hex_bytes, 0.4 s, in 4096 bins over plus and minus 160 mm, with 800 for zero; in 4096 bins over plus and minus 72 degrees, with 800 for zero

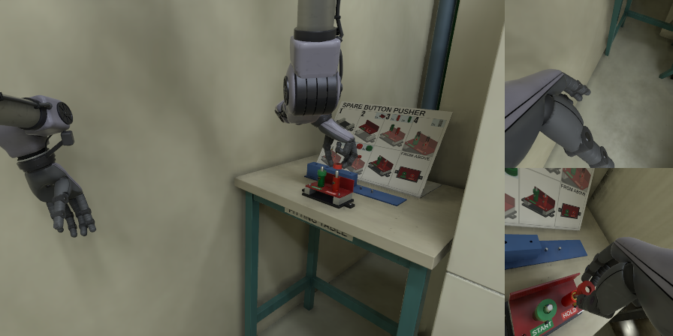R 260 268 908, 0 100 0, 99 0 -14, 20, tips 15 29 124, 22 64 125, 5 65 125, -12 43 56, -28 40 51. L -366 318 588, 34 79 -50, 2 -54 -84, 96, tips 15 12 123, 26 -105 124, 5 -106 125, -16 -106 122, -40 -102 103. Base. Camera 1253, 0 30 95, 100 -1 0

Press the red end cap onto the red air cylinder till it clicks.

8017FE833800800800F127FF7D9807800817802800822803800800800800800800800800800800800800000800800800800800800800800800800800800800800800800800800
